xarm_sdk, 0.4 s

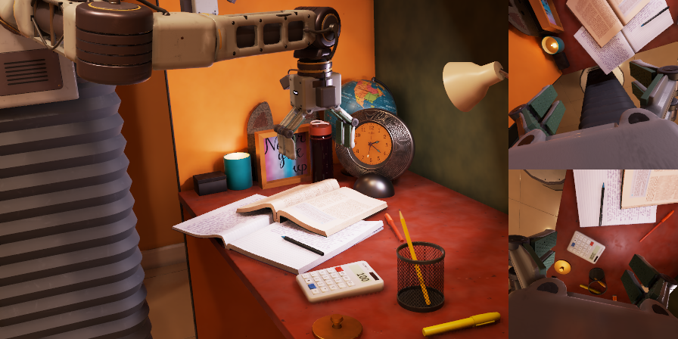R 513 -432 999, -1 4 -100, 100 7 -1, 112. L 429 -10 1159, 0 0 -100, 0 -100 0, 112. Camera 35 -1481 1318, 30 91 -29, 94 -34 -8
right.set_servo_cartesian([513.4, -432.1, 998.6, -179.7, -2.1, 94.2])
right.set_gripper_position(849)
left.set_servo_cartesian([429.4, -10.4, 1159.1, -179.9, 0.0, 0.0])
left.set_gripper_position(850)

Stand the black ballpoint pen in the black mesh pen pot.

right.set_servo_cartesian([524.9, -411.9, 996.8, -180.2, -0.7, 104.1])
right.set_gripper_position(850)
left.set_servo_cartesian([429.6, -10.5, 1159.0, -180.0, -0.1, 0.1])
